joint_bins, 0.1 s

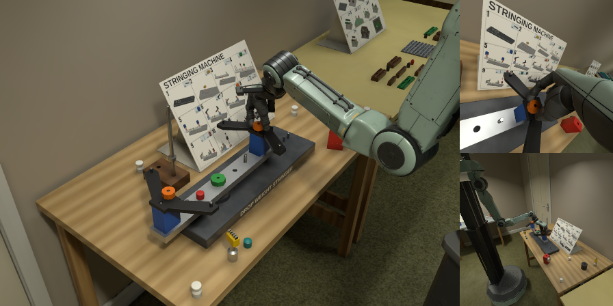R joints -22 7 97 -20 -72 34, 599 155 186, 0 0 -100, 98 -19 0, 0, tips 1 42 148, 39 69 150, 8 54 83, -13 51 74. Torso joints 819. Base. Camera -418 601 895, 76 -27 -59, -33 -94 1

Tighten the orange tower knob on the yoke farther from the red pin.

128 128 128 128 128 128 0 129 126 128 128 129 128 128 128 128 128 128 128 128 128 128 128
